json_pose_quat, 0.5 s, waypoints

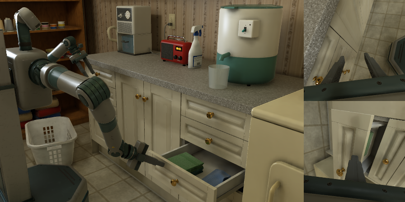R 419 -662 91, 81 -27 -52, 54 0 84, 0. L 526 235 362, 33 -39 -86, -89 -42 -15, 64. Camera -418 -1630 853, 59 74 -32, 78 -63 -1
{"right": {"position": [0.419, -0.662, 0.091], "rotation": [0.419, 0.661, 0.568, 0.254], "gripper": 0.000}, "left": {"position": [0.526, 0.235, 0.362], "rotation": [0.073, 0.805, -0.532, 0.251], "gripper": 0.064}}

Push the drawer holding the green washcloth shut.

{"right": {"position": [0.539, -0.662, 0.092], "rotation": [0.421, 0.660, 0.567, 0.257]}, "left": {"rotation": [0.074, 0.805, -0.532, 0.252]}}
